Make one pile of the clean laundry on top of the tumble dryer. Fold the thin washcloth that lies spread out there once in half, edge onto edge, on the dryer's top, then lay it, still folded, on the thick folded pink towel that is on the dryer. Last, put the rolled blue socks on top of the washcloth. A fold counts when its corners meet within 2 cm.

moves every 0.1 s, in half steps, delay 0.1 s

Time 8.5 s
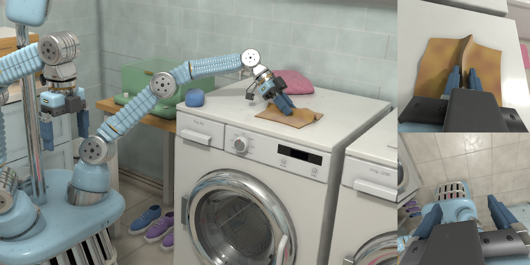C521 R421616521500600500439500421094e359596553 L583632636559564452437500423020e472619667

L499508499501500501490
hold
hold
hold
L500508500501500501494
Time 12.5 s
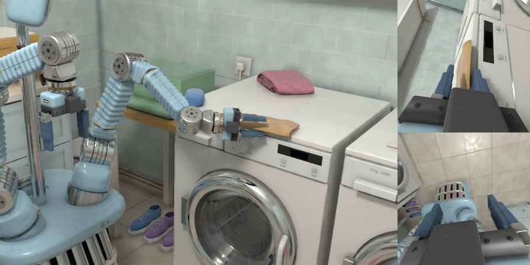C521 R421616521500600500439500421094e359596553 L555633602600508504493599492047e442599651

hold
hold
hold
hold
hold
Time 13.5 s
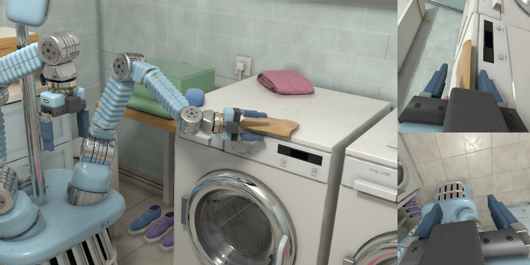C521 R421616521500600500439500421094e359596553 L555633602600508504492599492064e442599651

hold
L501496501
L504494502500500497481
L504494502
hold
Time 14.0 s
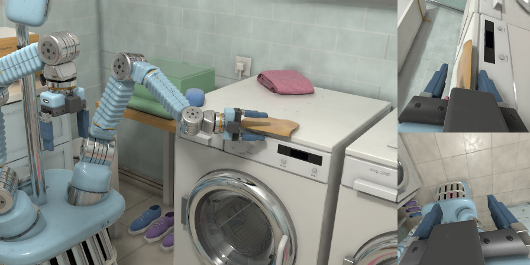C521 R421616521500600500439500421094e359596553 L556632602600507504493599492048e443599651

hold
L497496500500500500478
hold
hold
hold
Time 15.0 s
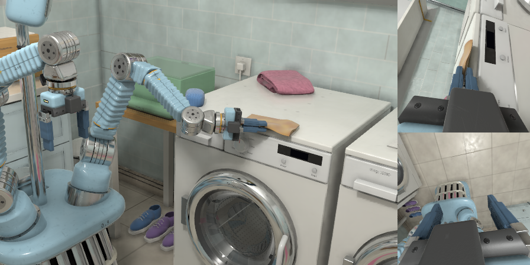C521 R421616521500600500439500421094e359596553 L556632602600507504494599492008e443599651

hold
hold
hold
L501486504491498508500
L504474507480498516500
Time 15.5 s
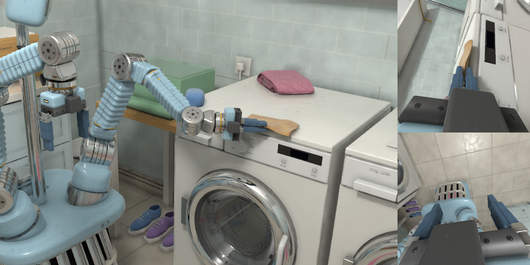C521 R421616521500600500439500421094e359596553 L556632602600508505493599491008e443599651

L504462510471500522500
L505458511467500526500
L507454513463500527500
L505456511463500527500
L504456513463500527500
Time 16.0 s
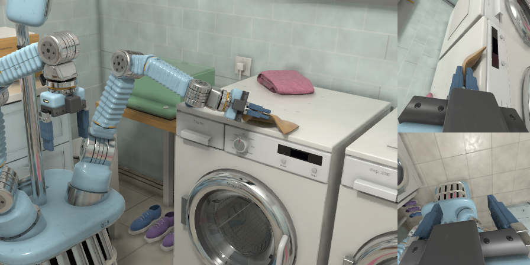C521 R421616521500600500439500421094e359596553 L558621605594533499469587461008e442598658

L505456511465500527500
L507456513465500527500
L507458513463500527500
L505458514463500527500
L508458517464500526500
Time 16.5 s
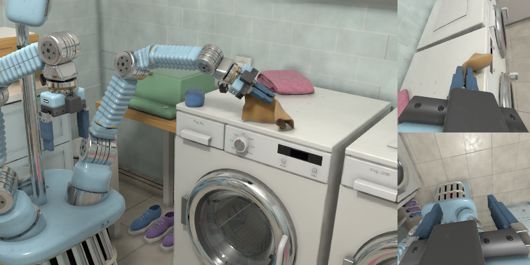C521 R421616521500600500439500421094e359596553 L560611608584552486452562438008e444599658

L515460524463502525500
L520464533461502523500
L527474549468504516500
L535486560476504509500
L541498569482502501500
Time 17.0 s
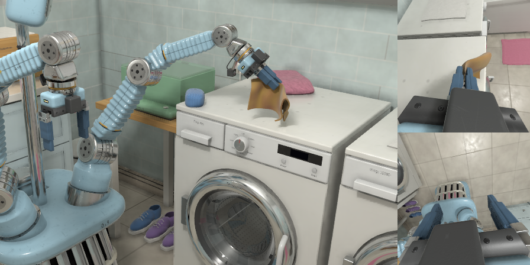C521 R421616521500600500439500421094e359596553 L567603620572560466441528424008e457606657

L541506569489502497500
L534504559493502496500
L524504543494500497500
L511500523497500497500
hold
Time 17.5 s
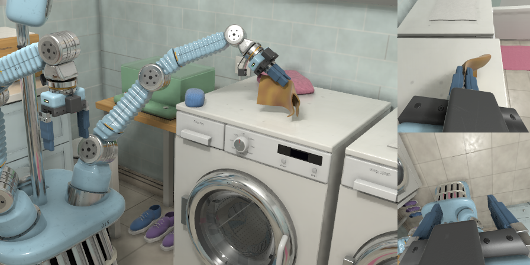C521 R421616521500600500439500421094e359596553 L576605633573556461440524424008e463610662

hold
hold
hold
hold
hold
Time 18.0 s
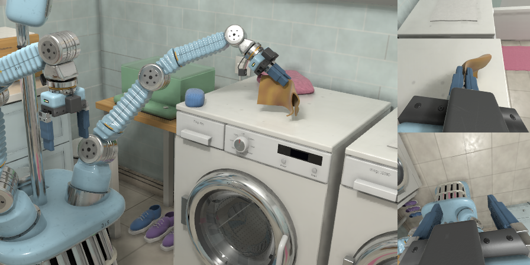C521 R421616521500600500439500421094e359596553 L576605633573556461440524424008e463610662

L497496497
hold
hold
hold
hold
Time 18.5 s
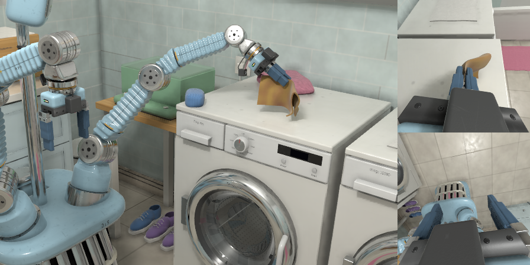C521 R421616521500600500439500421094e359596553 L576605633573556461440524424008e463610662

hold
hold
hold
hold
hold
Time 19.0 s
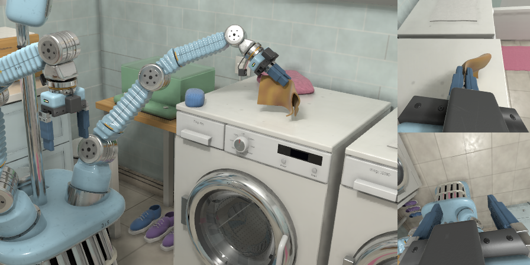C521 R421616521500600500439500421094e359596553 L576605633573556461440524424008e463610662

hold
hold
L487484501494492503500
L477472502489484505500
L470470501486476511500
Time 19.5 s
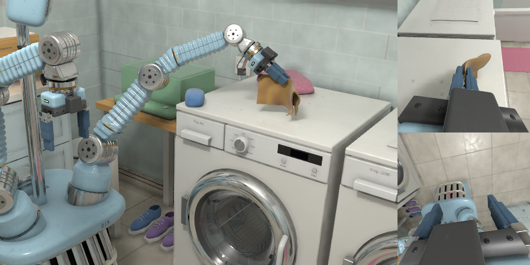C521 R421616521500600500439500421094e359596553 L575603633574556462443522421008e462610662

L469478499485472517500
L469484496485472519500
L469490496485472519500
L468494495484472518500
L466494496483472517500
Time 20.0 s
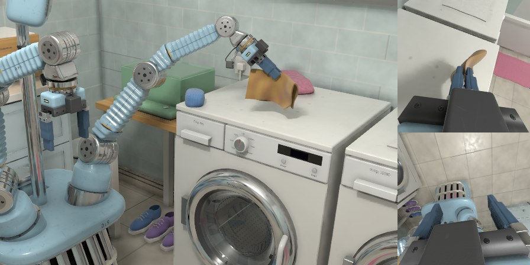C521 R421616521500600500439500421094e359596553 L567599632573563473463502407008e459607659

L468496498483474517500
L472496496483476517500
L477496497484480512500
L482496498488486508500
L487496501494492506500
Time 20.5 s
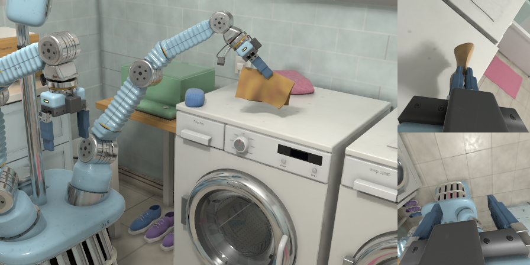C521 R421616521500600500439500421094e359596553 L560599631569569478485484402008e456605657

hold
hold
hold
hold
hold
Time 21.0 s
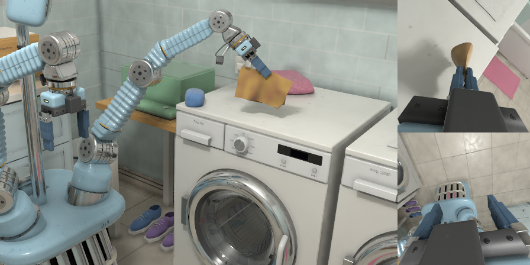C521 R421616521500600500439500421094e359596553 L559599632568570479487482402008e456605656

hold
hold
hold
hold
hold
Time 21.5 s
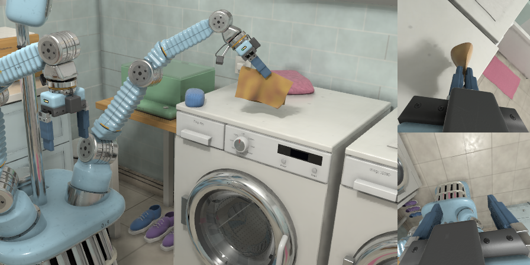C521 R421616521500600500439500421094e359596553 L559599632568570479487483402008e456605656

hold
hold
hold
hold
hold
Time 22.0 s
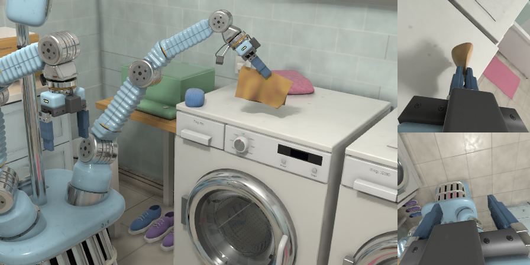C521 R421616521500600500439500421094e359596553 L559599632568570479487483402008e456605656

hold
hold
hold
hold
hold
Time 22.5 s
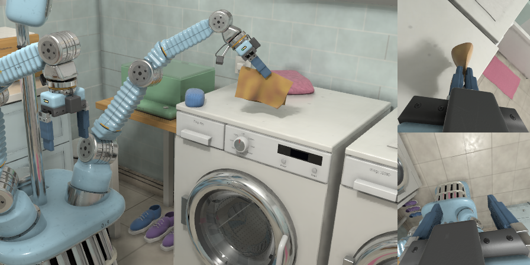C521 R421616521500600500439500421094e359596553 L559599632568570479487483402008e456605656

hold
hold
hold
hold
hold
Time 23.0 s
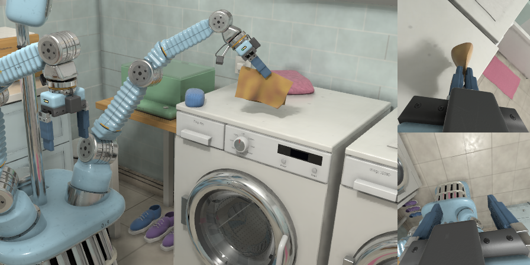C521 R421616521500600500439500421094e359596553 L559599632568570479487483402008e456605656

hold
hold
hold
hold
hold
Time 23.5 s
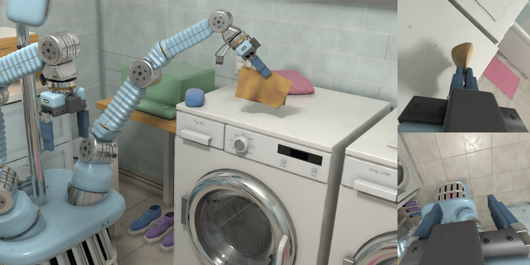C521 R421616521500600500439500421094e359596553 L559599632568570479487483402008e456605656

hold
hold
hold
hold
hold
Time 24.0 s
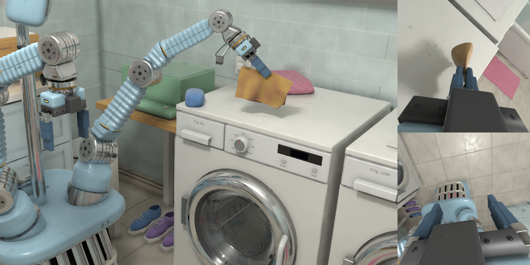C521 R421616521500600500439500421094e359596553 L559599632568570479487483402008e456605656

hold
L514502523502500496500
L528506547504500493500
L538510563506498494500
L539512567507498493500
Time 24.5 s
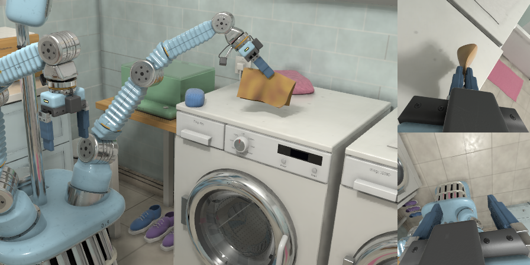C521 R421616521500600500439500421094e359596553 L565601640570568481487486402008e459607659

L539518567509498495500
L535520563511498495500
L528522547514500498500
L515518530514500498500
L500516503516500499500
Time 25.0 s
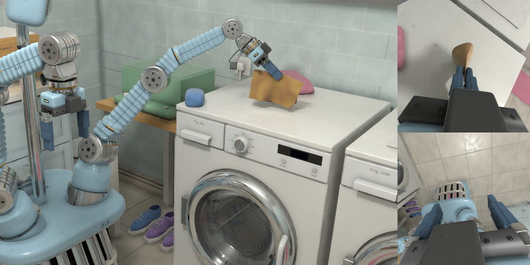C521 R421616521500600500439500421094e359596553 L573606653573567487486495401008e464611661

L488512478518504499500
L481510460526506498500
L476510451531508495500
L472508447536510494500
L470510445537512492500
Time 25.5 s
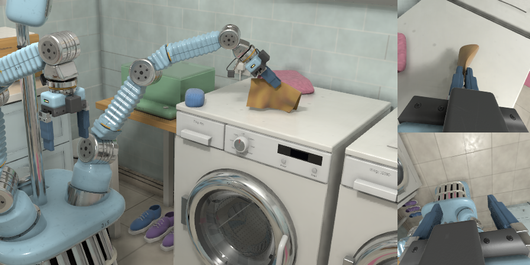C521 R421616521500600500439500421094e359596553 L569611644575566500481521404008e453604660

L472514444540514490500
L474514447540516490500
L477514453538516488500
L480518456539516485500
L481520457539518485500
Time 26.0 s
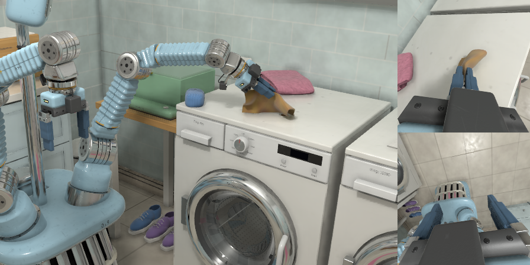C521 R421616521500600500439500421094e359596553 L563616631582557510473553420008e446600660

L481520457539518485500
L481522457537518484500
L481524457536518480500
L481526457536518480500
L481526457534520481500
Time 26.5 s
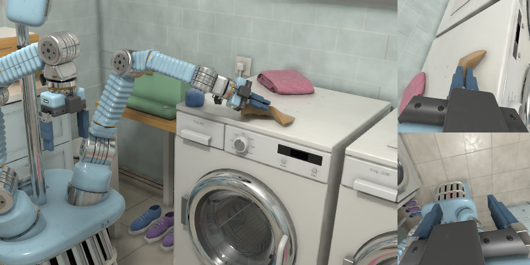C521 R421616521500600500439500421094e359596553 L558624618592536512474583451008e441598661

L483526456535518478500
L481524454535516478500
L483520456535514478500
L485516464532512478500
L488512470526508481500
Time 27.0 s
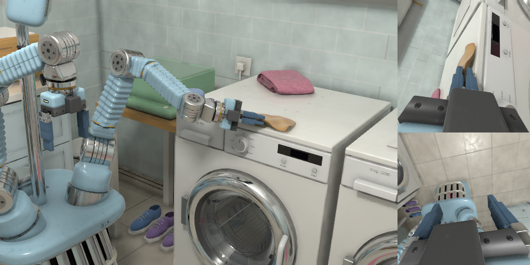C521 R421616521500600500439500421094e359596553 L554630608598516507485597480008e441598658

L489508477519506485500
L495502489
L497498497503500497500
L499496501
hold
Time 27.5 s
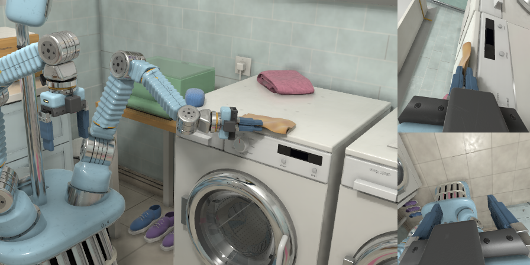C521 R421616521500600500439500421094e359596553 L553632604600507504494599492008e441598654

hold
hold
L500496503
hold
L500496503
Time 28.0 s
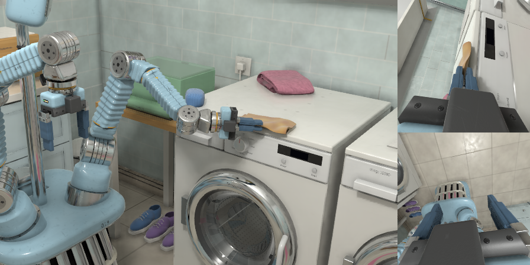C521 R421616521500600500439500421094e359596553 L553632604600507505494599491008e441598654

hold
hold
hold
L500482503499500501500
L501466507497500503500
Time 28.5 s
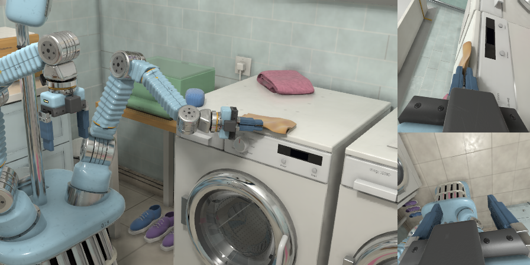C521 R421616521500600500439500421094e359596553 L553632604600507505493599491008e441598654

L504460510496500504500
L507462513493500504500
L508464514491500505500
L508468514491500505500
L504478510
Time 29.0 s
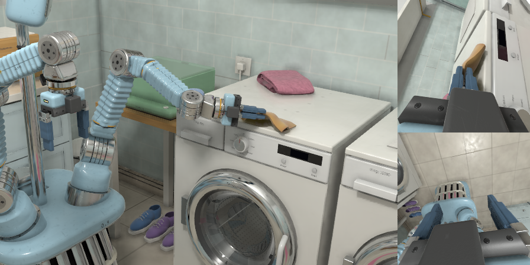C521 R421616521500600500439500421094e359596553 L555623607599512504489598485008e440598658

L501490504
hold
hold
hold
hold
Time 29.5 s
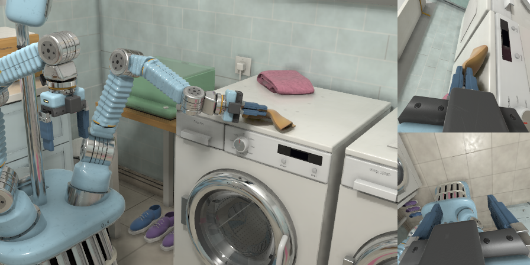C521 R421616521500600500439500421094e359596553 L556621608599513504488598484008e440598659

hold
hold
hold
R508498509496490496500 L500488506490500510500
R518500516493480490500 L501480510477500519500
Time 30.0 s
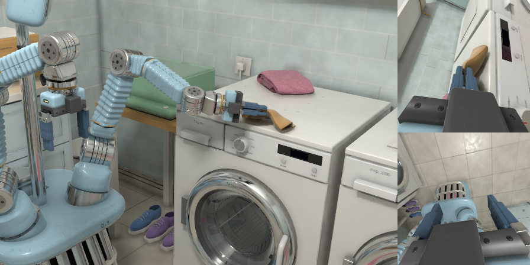C521 R421616521500600500440500420094e359596553 L556621608599514504487598483008e440598659

R523500522492472486500 L501474513470500526500
R528500523493468484497 L503470511467500529500
R530500526492468483500 L503468511464502529500
R532500528492468483500 L501468510464502529500
R530498526495466483500 L501468513464500529500
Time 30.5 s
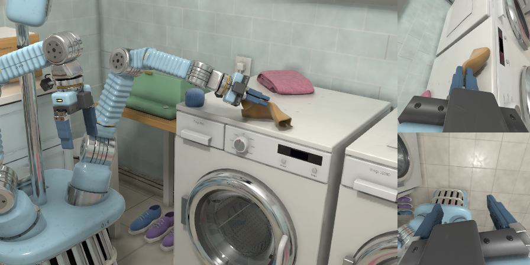C521 R430617528516599494466500406091e353596554 L557613611591540495462580454008e440598663

R532500525496466482497 L501468513464500529500
R530500526498466480500 L500468511464500529500
R530500526498466480500 L500468508464502529500
R530500526499466482500 L498470510465504530500
R530500526501468480500 L496470507465504530500
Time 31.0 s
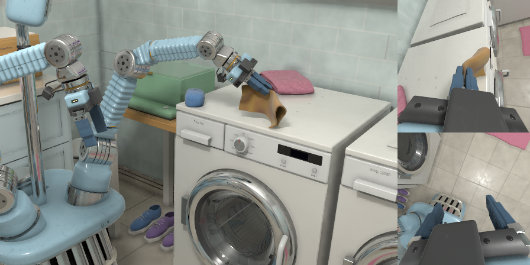C521 R439617535534594499498500400088e349596554 L558606614577560478443548433008e445600660

R530500526502468482500 L489470505464506532500
R529500525502466482497 L482474501467512532500
R532500525503466480500 L466478496471520530500
R531500523506468480500 L451482489475526526500
R530500526508468482500 L434486483480532525500
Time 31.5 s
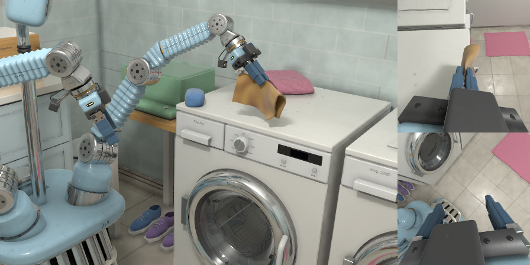C521 R447618541546588512526500403085e348596553 L553600614557568454428514432008e454604657

R530500526506466483497 L424492478484536524500
R530500526508466482500 L419498475488540522500
R529500525509466483500 L414500474491542522500
R529500525510468485500 L410502472494542520500
R532502525512468486500 L406504474497544517500
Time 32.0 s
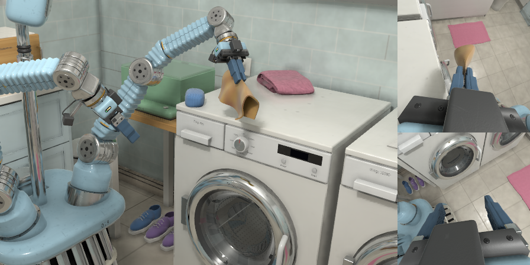C521 R457619548552577536557500418082e354596552 L530599608519569431407490464008e455605661

R531500523513466485500 L402508472500544514500
R531500523513468485496 L402512472501544510500
R529500525514468486500 L400512473500544506500
R530502526516466488500 L402514475500544503500
R530502526514466489500 L403516473501544501500
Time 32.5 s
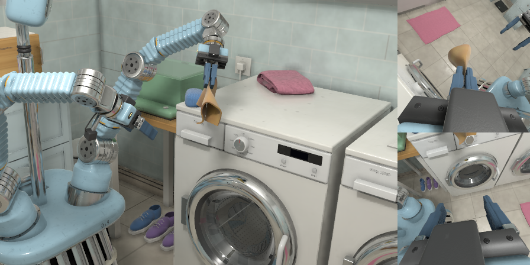C521 R466620555545565561580500440078e367599548 L505602601486569429401483504008e448601666

R530502526516468491500 L407516475503540503500
R530500526516468491500 L423512480501534501500
R529500525517468492497 L441510484501526501500
R524500519514474495500 L465506492501514501500
R515500513510482496500
